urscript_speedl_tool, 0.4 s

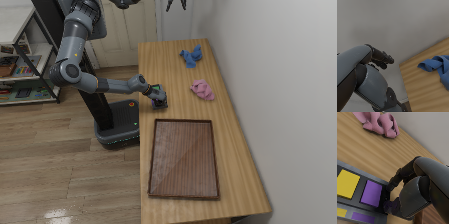R -56 905 721, 3 100 1, 100 -3 0, 9, tips 16 29 123, 25 64 125, 6 44 75, -13 40 67. L 45 641 1319, 0 100 0, -97 0 -25, 96, tips 17 13 122, 29 -106 123, 6 -107 125, -18 -107 121. Base. Camera 953, -1 81 59, 100 1 0

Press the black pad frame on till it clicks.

speedl(in_tool([0.001, -0.002, 0.016, 0.00, 0.00, 0.00]), a=5) # right
rq_move(234) # right
set_thumb([0.001, 0.002, 0.002]) # right
set_index([0.000, 0.000, 0.000]) # right
set_middle([0.000, 0.000, 0.000]) # right
set_ring([0.000, 0.000, 0.000]) # right
speedl(in_tool([0.000, 0.000, 0.000, 0.00, 0.00, 0.00]), a=5) # left
rq_move(0) # left
set_thumb([0.000, 0.000, 0.000]) # left
set_index([0.000, 0.000, 0.000]) # left
set_middle([0.000, 0.000, 0.000]) # left
set_ring([0.000, 0.000, 0.000]) # left
set_base([0.000, 0.000, -0.002])
